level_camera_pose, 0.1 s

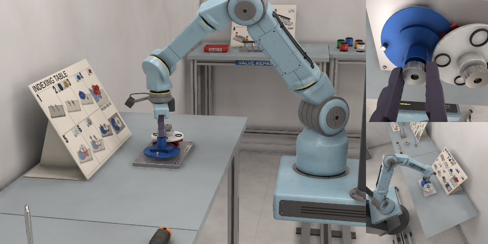R -76 499 1645, 0 100 -1, -9 1 100, 27. Base. Camera 1387, -1 28 96, 100 2 0
R481625661500600499491501600027 B500500500

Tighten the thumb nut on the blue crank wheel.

R482625661499600499534501594022
